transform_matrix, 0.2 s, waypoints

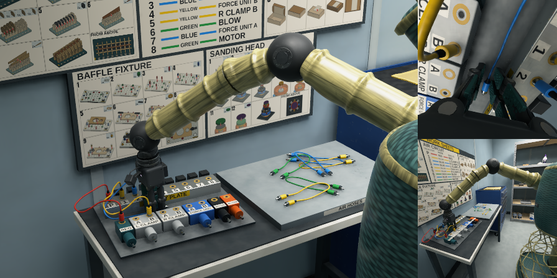R 889 97 31, -2 -7 -100, 99 -16 -1, 21. Base. Camera -415 921 931, 72 -57 -41, -63 -78 -2
matrix: 0.156 0.988 -0.016 0.889 0.985 -0.157 -0.066 0.097 -0.068 -0.005 -0.998 0.031; gripper: 0.021
base: 0.000 0.000 0.000

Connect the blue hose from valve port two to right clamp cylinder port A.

matrix: 0.156 0.988 -0.014 0.889 0.985 -0.156 -0.066 0.097 -0.068 -0.004 -0.998 0.028; gripper: 0.022
